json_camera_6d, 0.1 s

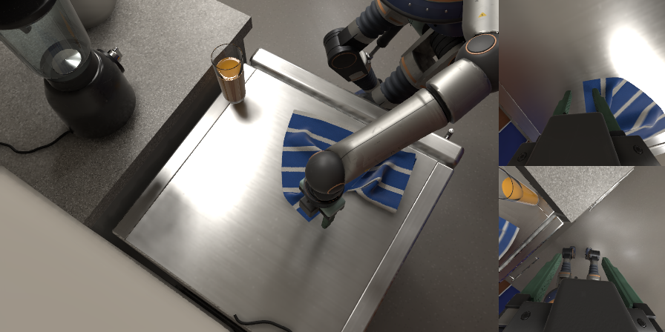R 40 -497 963, 9 40 91, -19 -89 41, 80. L 139 98 942, 7 39 92, -62 -70 35, 40. Camera 941, -9 -40 -91
{"right": {"position": [0.040, -0.497, 0.963], "rotation": [-0.978, 0.207, 0.002, -0.188, -0.894, 0.408], "gripper": 0.080}, "left": {"position": [0.139, 0.098, 0.942], "rotation": [-0.782, 0.595, -0.186, -0.619, -0.705, 0.346], "gripper": 0.040}}

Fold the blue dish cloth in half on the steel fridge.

{"right": {"position": [0.040, -0.497, 0.963], "rotation": [-0.978, 0.207, 0.002, -0.188, -0.894, 0.408], "gripper": 0.080}, "left": {"position": [0.139, 0.098, 0.946], "rotation": [-0.787, 0.589, -0.184, -0.612, -0.710, 0.348], "gripper": 0.040}}
